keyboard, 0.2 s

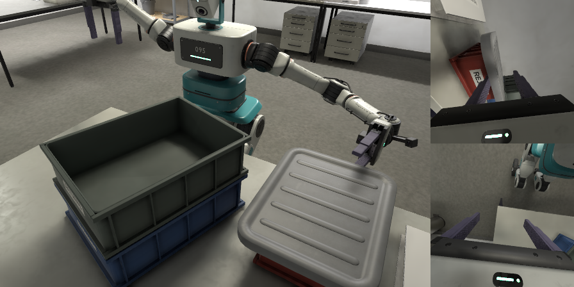R -425 350 1229, 0 100 0, 86 0 -52, 128. L 376 511 647, -69 0 -73, 0 -100 0, 64. Camera 651, 0 57 82, 100 -1 0

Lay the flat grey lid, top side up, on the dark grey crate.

L> d10 r4 w10 x1
